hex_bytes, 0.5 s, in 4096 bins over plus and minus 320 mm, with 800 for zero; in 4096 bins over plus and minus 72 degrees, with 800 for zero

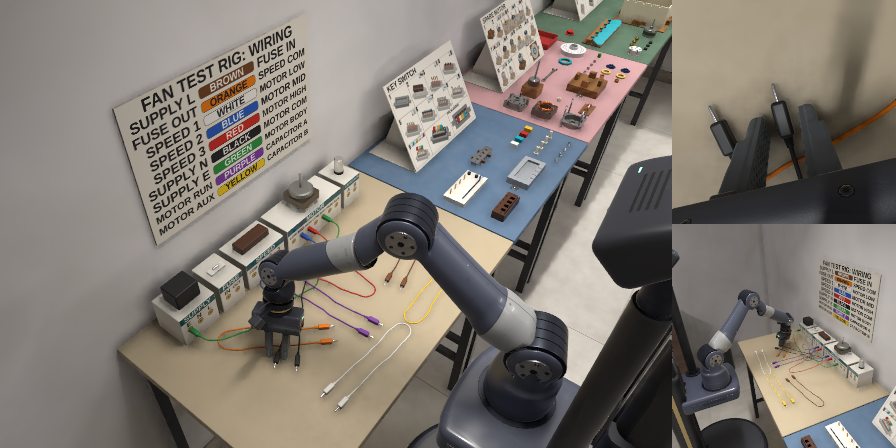R -140 1087 728, -6 95 -30, -98 0 20, 26. Base. Camera 1906, 0 68 73, 100 0 0

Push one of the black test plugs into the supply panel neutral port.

7FC80080B800800800FFF800800800
